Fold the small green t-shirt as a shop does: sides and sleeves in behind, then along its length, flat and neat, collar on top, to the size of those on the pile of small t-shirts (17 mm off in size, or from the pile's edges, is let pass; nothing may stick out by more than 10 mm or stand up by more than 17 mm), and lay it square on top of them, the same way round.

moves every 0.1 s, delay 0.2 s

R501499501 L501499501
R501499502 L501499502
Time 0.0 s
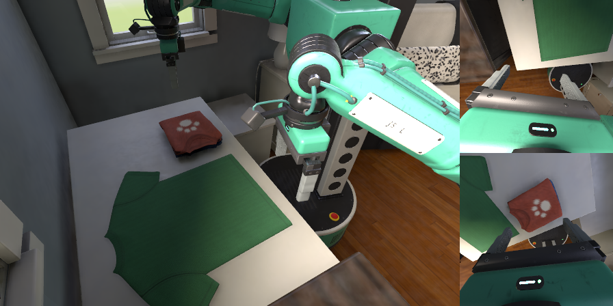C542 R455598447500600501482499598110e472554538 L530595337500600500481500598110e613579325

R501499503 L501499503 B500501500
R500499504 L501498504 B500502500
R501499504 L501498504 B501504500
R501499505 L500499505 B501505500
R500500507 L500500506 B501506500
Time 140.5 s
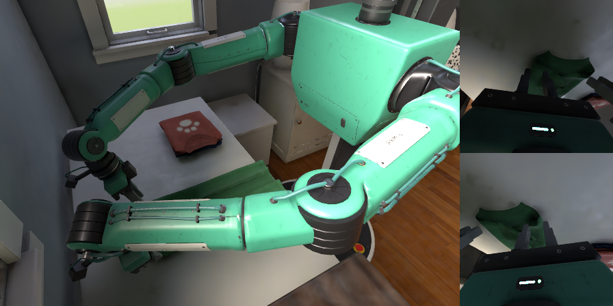C542 R439648363536593502458514589029e460586446 L457648326521593529449485585025e538582309

R501504501 L502504500
R501504501 L502504500
R502504501499500500500 L502505500
R502505501 L502505500
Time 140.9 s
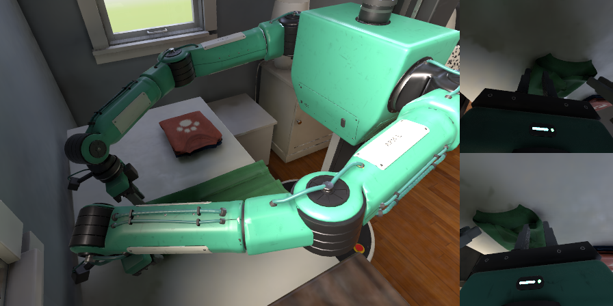C542 R439650363536593502458514589029e460587446 L457650325521593529449485585025e538583309

R501505501 L502504501e496501505
R502505501 L502504501
R502504502 L503504500
R501504502 L503505500
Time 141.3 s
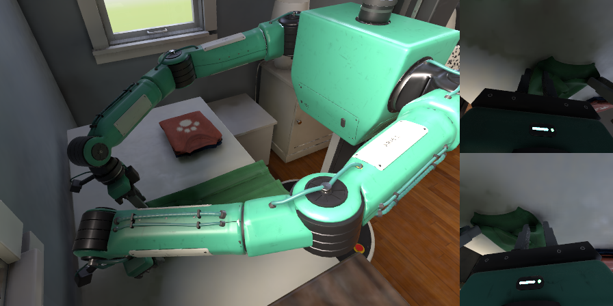C542 R440653363536593501458515589029e461589446 L457653325521593529449485585025e538583309

R501504501 L502504500
R502503500 L501503500
R501501501
hold
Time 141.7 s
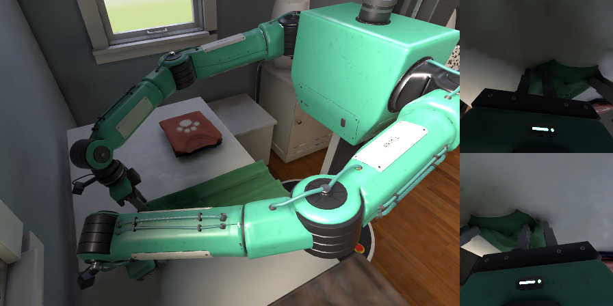C542 R440655364536593501458515589029e461590446 L458655325521593529449485585025e538584309

R501499501 L502499501
hold
hold
L501500501
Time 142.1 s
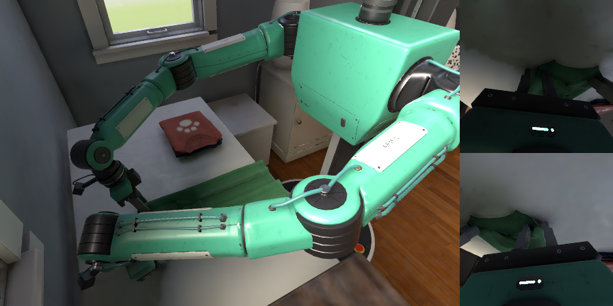C542 R440656364536593501458515589029e461590446 L458655325521593529449485585025e538585309

R502500500
R502501500 L502501501
R502502501 L502501501
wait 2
L502502502
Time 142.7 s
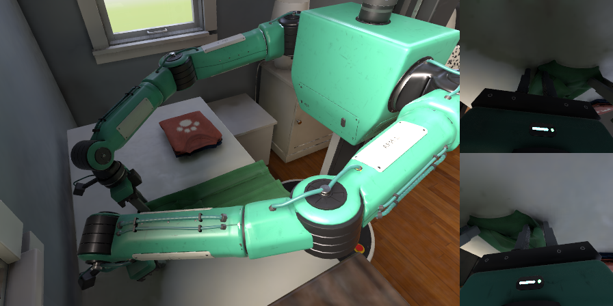C542 R440656364536593501458515589029e461591446 L458656325521594529449485585025e538585309

R501501501500501500497 L502501502500499500497
hold
R502501501500500500496 L501501502500500500497
L501501503
R502500500500500499496 L500501503501500500496
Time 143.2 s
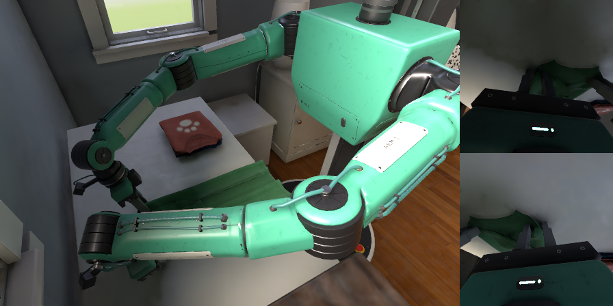C542 R440656364535594501458515590026e461591446 L458656325520594529449485585022e539585309

L500500503
R501501501500500500495 L500500502500500500496
R501501501 L500501503
R501500501500500500497 L501500502500500500497
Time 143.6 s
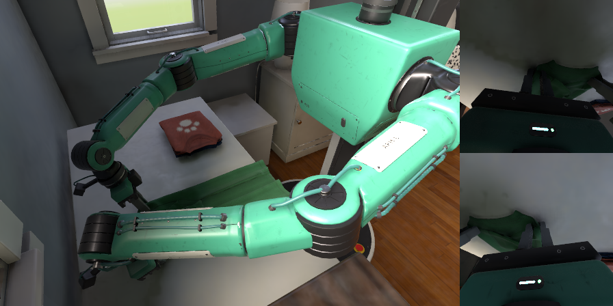C542 R440656364536593501458515590018e461591446 L458656326521593529449485585016e538585310

R501501501 L501501503
R501501501500500500497 L501501502500500500497
hold
L501501501
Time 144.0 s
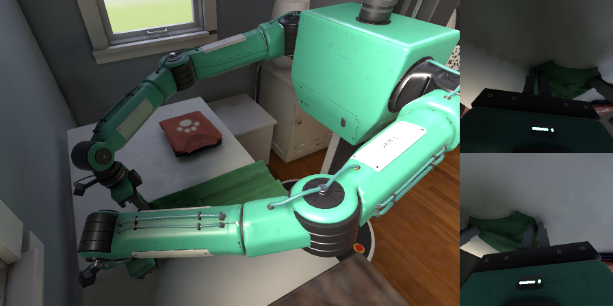C542 R440656364536593501458515590005e461591446 L457656326521593529449485585004e538585310

hold
hold
L501501501
hold
hold
R502501501
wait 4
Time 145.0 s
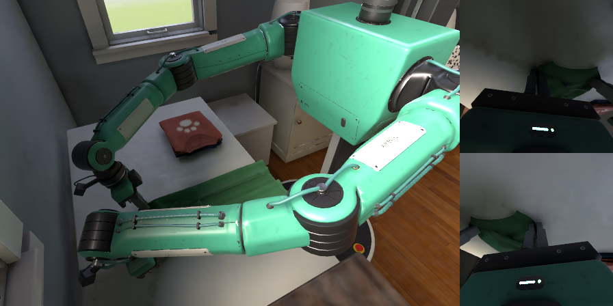C542 R440656364536593501458515590005e461591446 L457656327521593529449485585004e538585310

hold
hold
R501500501
hold
R501501501
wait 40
R502500501499500502500 L502500501499500502500
R502498501498500503500 L502498501498500504500
R502495501497500505500 L502495501498500505500
R501493501497500506500 L502493501497500506500
R501492501496500506500 L502491501496500506500
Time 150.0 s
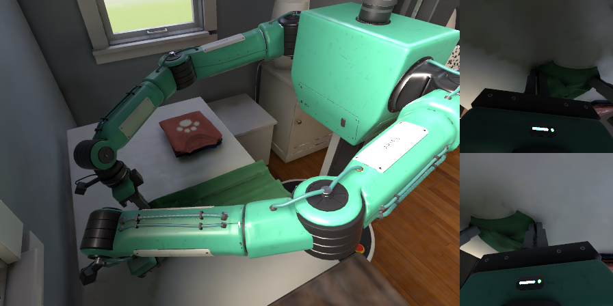C542 R441656364534594500458515589005e460591448 L457656327518594528449485585004e539585308

R502492501496500507500 L503491501496500507500
R502491502496500508500 L503491501496500508500
R502491502495500508500 L503490501496500509500
R503490502495500509500 L503489501496500509500
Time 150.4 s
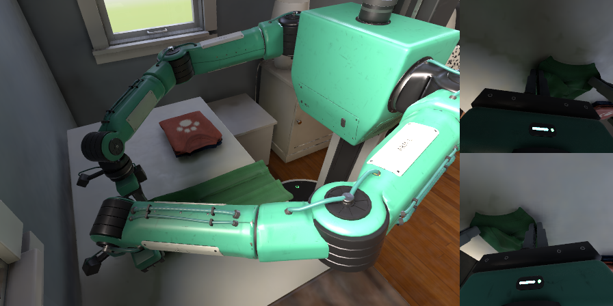C542 R441654364524597495456516589005e458589454 L458653327509597523451485586004e544581302

R503490502495500510500 L504489501495500509500
R503490502494500510500 L504489501494500510500
R503490502494500510500 L504489502494500511500e514487488
R504489503494500511500e497491514 L505489502494499511500
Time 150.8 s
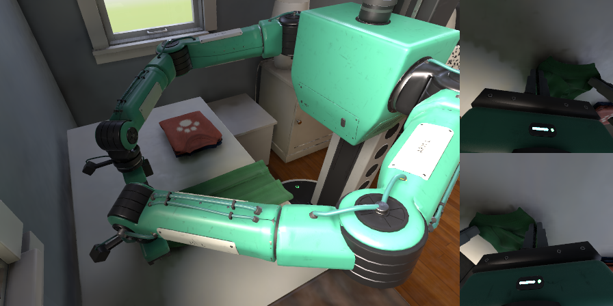C542 R442649365508599487454516587005e456585464 L459648327494599514454484587004e552576294

R505489503493500512500e497489513 L505488502494499512500
R504488503493500512500e498493514 L506488503494500512500
R505489503494500511500e499497513 L507488503494501511500
R505488503494500511500e499495511 L506487502494500511500
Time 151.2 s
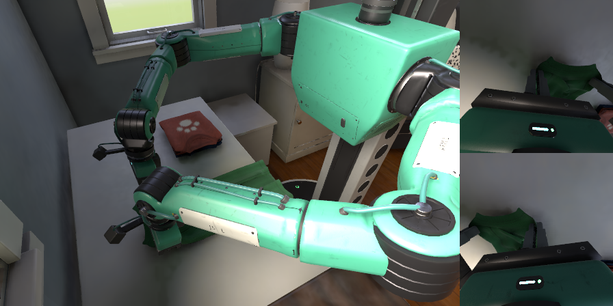C542 R443645365493597479451516586005e455581469 L460644328478597506455484588004e557571290

R506489504494500511500 L507489503494500511500
R507489504494500510500 L507489504495500510500
R506489504495500510500 L507487504495500510500
R506489504495500510500 L508488504495500510500
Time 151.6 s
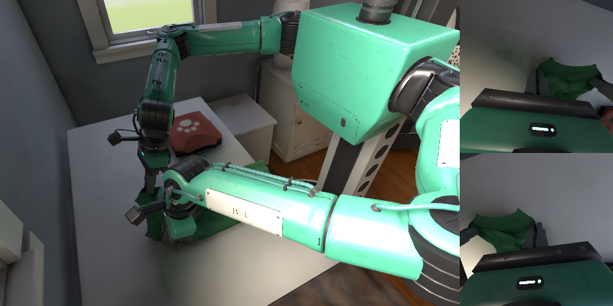C542 R445640367475592469448515584005e454579477 L463639329460592497459485590004e564566285

R507489504495500509500 L508489504495500509500
R507489504495500509500 L508489504495500509500
R508489504495500509500 L508488504495500509500
R508489505496500508500 L508489504495500508500
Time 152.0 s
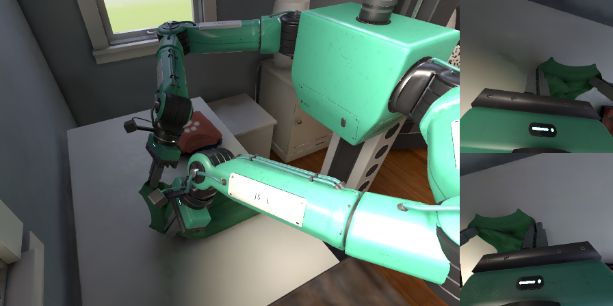C542 R448636368463585462446514583005e454578481 L466633331448585490461486591004e569565283

R507490505496500508500e500496504 L508489504495500507500
R507490504496500507500 L508490504496500507500
R508490504496500507500 L508490504496500507500e504500498
R508490504496500507500 L509490504496500507500e503499499
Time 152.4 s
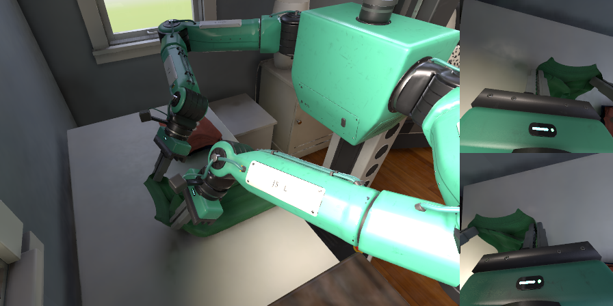C542 R451632370454578457445512582005e454577483 L469629332439578485462488592004e571565282

R508491505497500507500 L508490505496500507500e504500498
R508491505497500506500 L508491505497500507500e504502498
R507491504497500506500 L508491504497500506500
R507491504497500506500 L508491504497500506500
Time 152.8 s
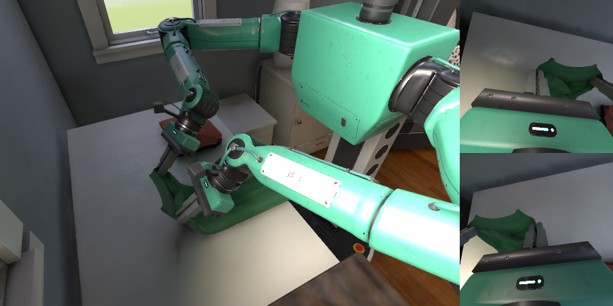C542 R454628371446570453443511582005e454577484 L472625334431570481464489593004e574564280

R507492504497500506500 L508492504497500505500
R507492504497500505500 L507492504497500505500
R507492504497500505500 L507492504497500505500
R506493504497501505500 L507492504497500505500
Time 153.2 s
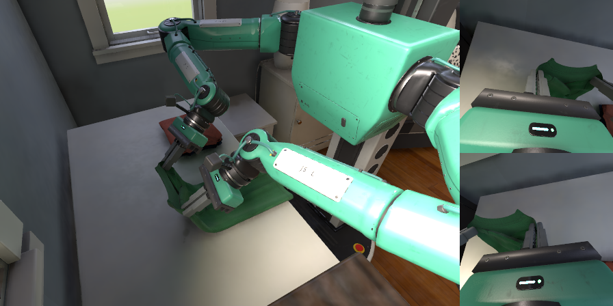C542 R457624373440562450442510581005e454578485 L476621336424562478465490593004e576565279

R506494503498500505500 L506493504498500505500
R506494503498500504500 L506494503498500504500
R506494503498500503500 L506494503498499503500
R505494503498500503500 L506495503498500503500
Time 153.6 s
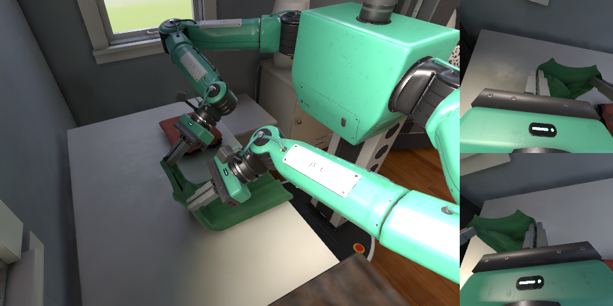C542 R460621374435555448442508581005e454578485 L479619338420555476465491593004e577566279

R504495503498500503500 L505495503498500503500
R504496502499500503500 L504496502498500503500
R504497502499500502500 L503496502e500497500
hold
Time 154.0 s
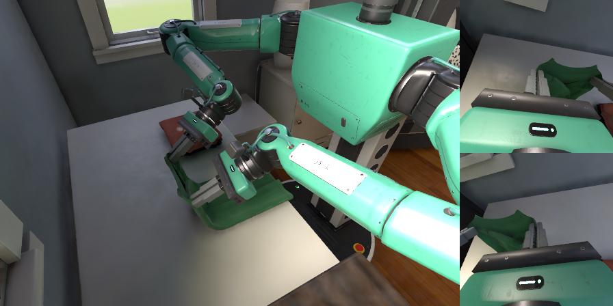C542 R461619375433551446441508581005e454579486 L480617338418551474465492593004e577567279

L501498501500500501500
hold
hold
hold
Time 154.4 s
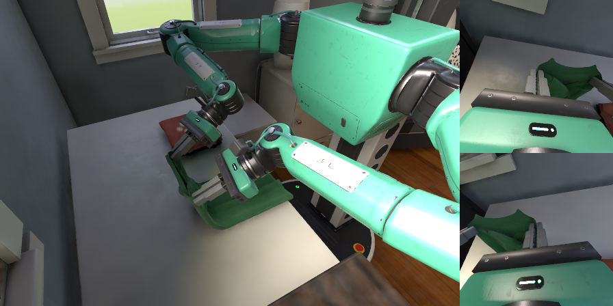C542 R462619376432550446441508580005e454579486 L481616339417549474466492594004e577566279

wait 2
R500499500500500501500
L500499500 B499500500
R499499499 L498499499 B497500500
R497499499 L497499498 B496500500
R497499499e500497499 L497499498 B495500500
